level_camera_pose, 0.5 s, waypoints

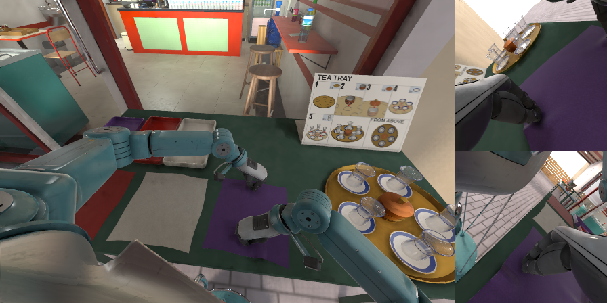R 61 520 147, -3 100 0, -99 -3 10, 0, tips 15 44 125, 21 54 126, 4 52 126. L 91 520 324, 2 100 0, -99 2 10, 0, tips 15 -43 125, 22 -52 126, 4 -50 126. Base. Head 28 46. Camera 536, 0 72 69, 100 0 0
R515630287497600500401497510000t500500500i500500500m500500500 L523630331502600500401502510000t500500500i500500500m500500500 B500500500 E500500

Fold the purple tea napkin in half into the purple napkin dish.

R515631287497600500401497510000t504535483i497473487m501485493 L522631331502600500401502510000t505464483i497525488m501513494
